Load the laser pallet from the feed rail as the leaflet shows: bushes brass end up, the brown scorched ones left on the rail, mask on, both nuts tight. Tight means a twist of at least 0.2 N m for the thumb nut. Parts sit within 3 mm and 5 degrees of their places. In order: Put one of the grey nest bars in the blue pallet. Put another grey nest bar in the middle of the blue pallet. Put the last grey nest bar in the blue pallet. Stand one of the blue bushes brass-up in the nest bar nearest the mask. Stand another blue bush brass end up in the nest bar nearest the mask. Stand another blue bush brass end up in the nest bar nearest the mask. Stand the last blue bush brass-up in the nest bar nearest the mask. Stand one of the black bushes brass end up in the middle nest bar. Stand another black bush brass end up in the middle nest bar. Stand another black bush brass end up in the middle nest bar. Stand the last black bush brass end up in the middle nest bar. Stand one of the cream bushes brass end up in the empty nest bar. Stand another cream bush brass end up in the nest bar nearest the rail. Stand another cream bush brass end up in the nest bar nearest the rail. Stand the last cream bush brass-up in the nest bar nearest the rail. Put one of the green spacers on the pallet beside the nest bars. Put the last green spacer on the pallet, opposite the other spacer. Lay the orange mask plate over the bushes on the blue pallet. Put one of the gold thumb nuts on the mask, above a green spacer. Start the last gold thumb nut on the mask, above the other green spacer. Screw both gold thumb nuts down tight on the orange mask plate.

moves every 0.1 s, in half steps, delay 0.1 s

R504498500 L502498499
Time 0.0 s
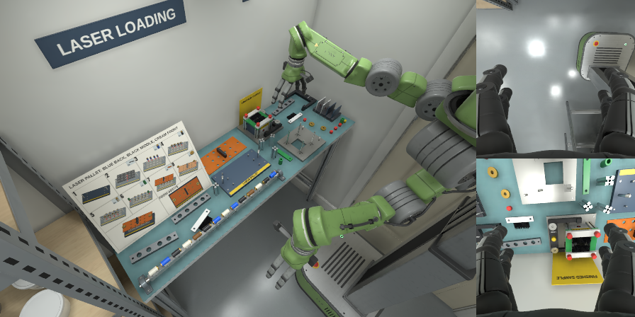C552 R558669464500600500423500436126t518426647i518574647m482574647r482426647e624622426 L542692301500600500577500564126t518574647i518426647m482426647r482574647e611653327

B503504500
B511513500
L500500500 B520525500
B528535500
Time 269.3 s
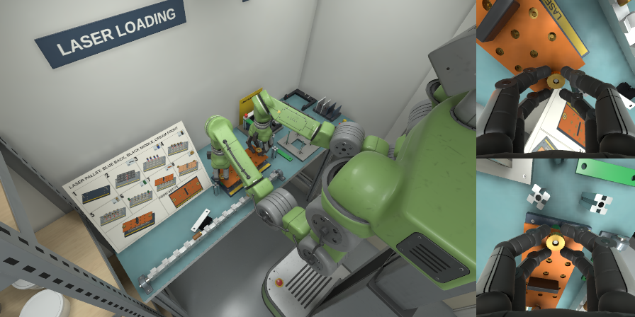C552 R526709423499600500589501454012t519486646i518514646m482514646r482486646e594656387 L488707389500600500511500401012t519514646i518486647m482486646r482514647e533672333

R501498498500386500500 L501498498500386500500
R501498498502386501500e499502502 L501498498502386501500
R503498500502386501500 L501500498502390501500
R504498498500386500500 L503504500500406500500
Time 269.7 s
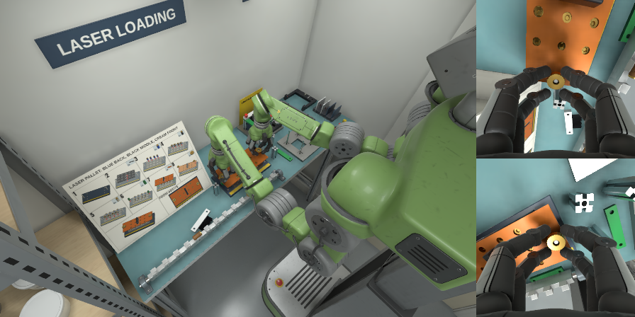C552 R526709423499600500592501539012t519486646i518514646m482514646r482486646e594656387 L488707389500600500583500444012t519514646i518486647m482486646r482514647e533672333

R503496500502386501500 L503510500500428500500
R503500500502386501500 L504508498500460500500
R501500498500390500500
R501498498500406500500e495528504 L501498498e505470494
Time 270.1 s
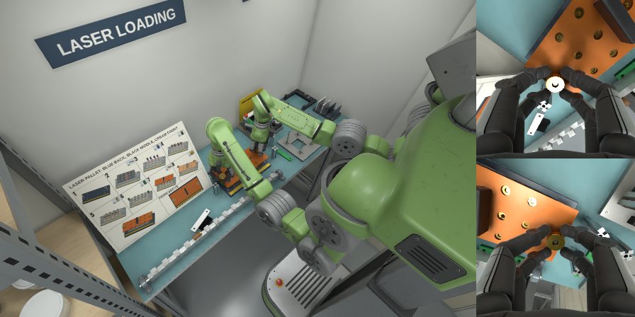C552 R526709423499600500530500595012t519486646i518514646m482514646r482486646e595652387 L488709389500600500599500486012t519514646i518486647m482486646r482514647e533674333

R503498500502428501500 Le504470495
R504500498502460501500
hold
hold
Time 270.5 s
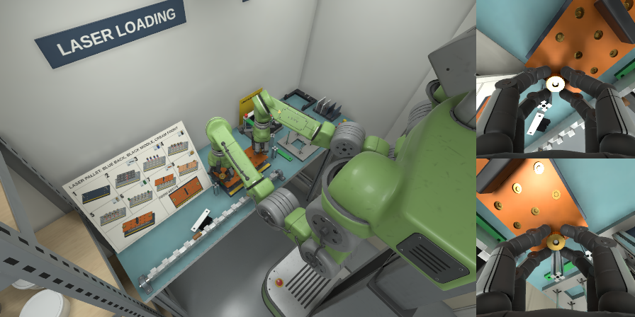C552 R526709423499600500486500599012t519486646i518514646m482514646r482486646e594655387 L488709389500600500599500485012t519514646i518486647m482486646r482514647e533670332

hold
R500498500500506500500t500504500i500496500m500496500r500505500 L501498498500504500500t500495500i500505500m500505500r500494500
R502496501500510500500 L501498498500508500500
R503496500500516500500t500505500i500496500m500496500 L501498498500514500500t500495500i500505500m500505500r500494500
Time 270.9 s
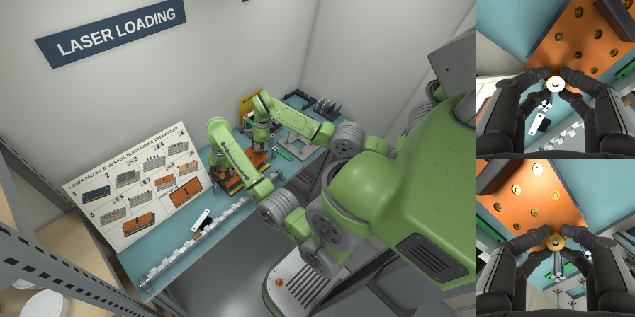C552 R526709423499600500489500599009t519488646i518513646m482512646r482488647e594655387 L488709389500600500599500483007t519511647i518488647m482488647r482511647e533670332

R504498498500526500500t500505500i500495500m500496500r500505500 L503498500500526500500t500495500i500506500m500505500r500494500
R501500498500560500500t500504500m500496500r500505500 L503498500500560500500t500495500i500505500m500505500r500499499
R501500498500596500500t500504500i500495500m500496500r500505500 L501498498502596501500t500498500i500502500m500503500r500497499
R503500500500610500500t500501499i500499499m500499499r500501499 L501500498502610501500t500496497i500508495m500508496r500490495
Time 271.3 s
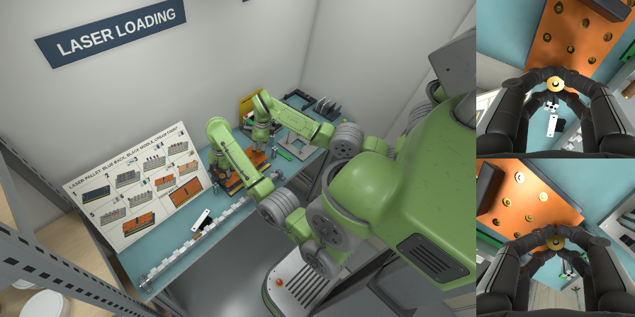C552 R526709423499600500524500597000t519493647i518508647m482509647r482493647e594657387 L488709389500600500587500450000t519506647i518492648m482492647r482509648e534669332

R503500500499612502500t500506497i500492496m500492496r500508496 L503500500500612500500t500491495i500515492m500514493r500482492
R503500500499612502500t500511494i500485492m500485492r500515492 L503498500500612500500t500486493i500522488m500520489r500476488
R503498500498612499500t500513493i500481490m500481490r500519490 L503498500500612500500i500521490
R501498498498614499500 L503498500500614500500
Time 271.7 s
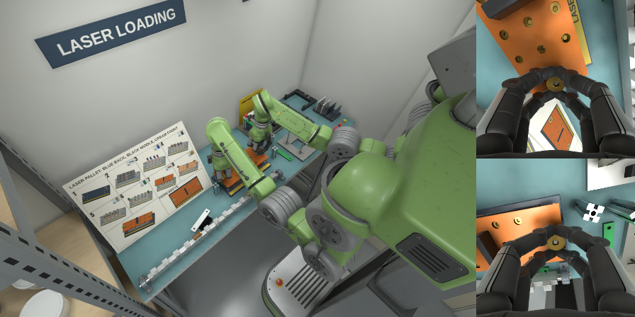C552 R526709423499600500589501546000t519495646i518506645m482507646r482495646e594661387 L488709389500600500519500402000t519505646i518494646m482494646r482505646e535665331

R501498498500614500500t499512494i500483491 L501496498500614500500t499488494e500486500
R501498498500612500500e496512502 L501498498500612500500e499496502
R501498498500612500500e496498502 L501498498500612500500e498504503
R503498500500612500500 L503498500500612500500
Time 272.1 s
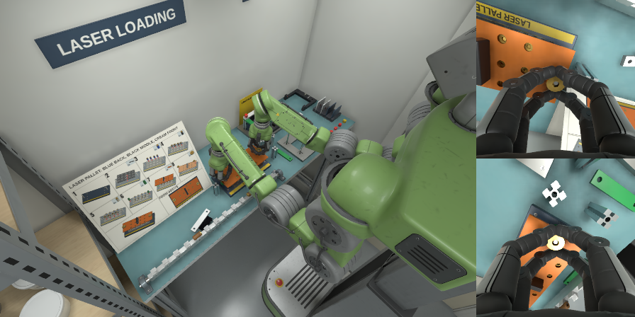C552 R526709423500600500592500462000t519495645i518506645m482507645r482496645e592665388 L488709389500600500438500422000t519505646i518494646m482494646r482504646e535663330

R503498500500614500500e498506503 L501498498500612500500e499500502
R501498498500614500500e498498503 L501498498502612501500e498506503
R501498498500612500500e497494500 L503498500502614501500e499504502
R503498500499612502500 L503498500500614500500
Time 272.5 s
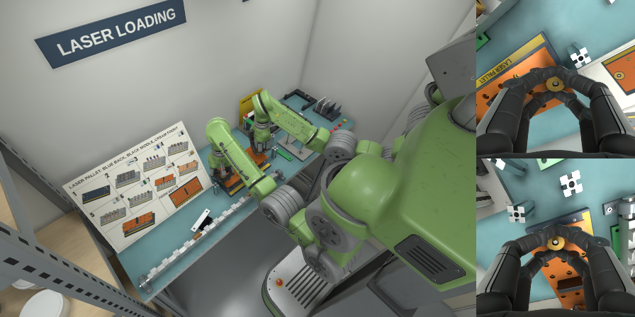C552 R526709423500600500531500405000t519495645i518506645m482507645r482496645e592666388 L488709389500600500400500496000t519505646i518494646m482494646r482504646e535663330

R503498500499612502500e498508503 L501498498500612500500r500480489e498498503
R503498500498614499500e499498502 L501498498500612500500e498506503
R503498500498614499500 L503498500500612500500
R503498500500612500500 L503498500502612501500
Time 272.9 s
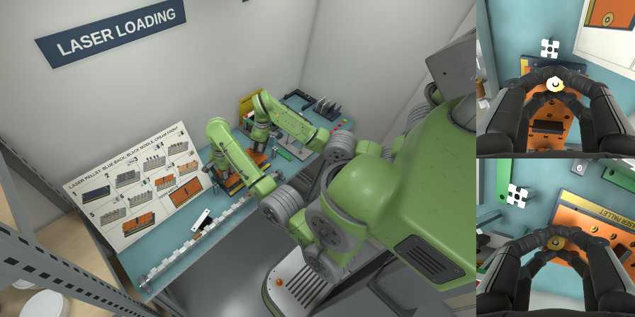C552 R526709423500600500448500415000t519495645i518506645m482507645r482496645e592666388 L488709389501600500432501573000t519505646i518494646m482494646r482504646e535663330

R503498500500612500500 L503498500502614501500
R503498500499614502500e496508502 L503498500500614500500
R503498500499614502500 L503498500500612500500
R503498500500612500500 L503498500500612500500
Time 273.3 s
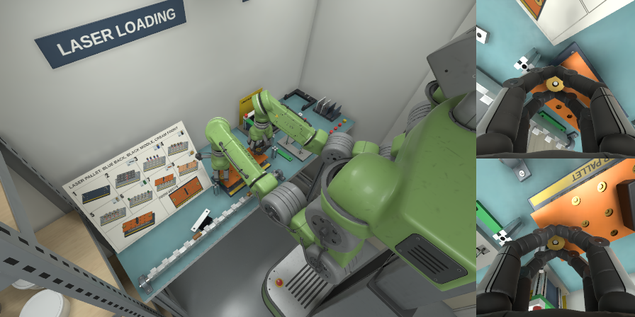C552 R526709423499600500401499484000t519495645i518506645m482507645r482496645e591669388 L488709389500600499511501599000t519504646i518494646m482494646r482504646e535658330

R503498500500612500500 L501498498500610500500
R501498498499612502500e503486500 L501498498501594498500e493554510
R503498500499612502500 L503498500503570500500
R504498498500614500500 L503498500502538501500
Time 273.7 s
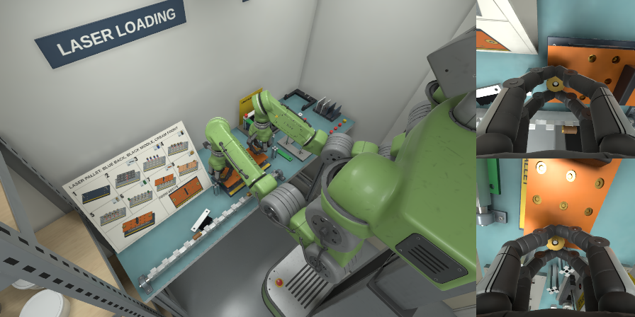C552 R526709423499600500424500565000t519495645i518506645m482507645r482496645e591670388 L488709389500600500576500564000t519504646i518494646m482494646r482504646e535660330

R501498498500610500500
R501498498499592502500 L501498498500502500500t499492496i500514493m500514494r500486493
R501498498499570502500
R501498498500540500500
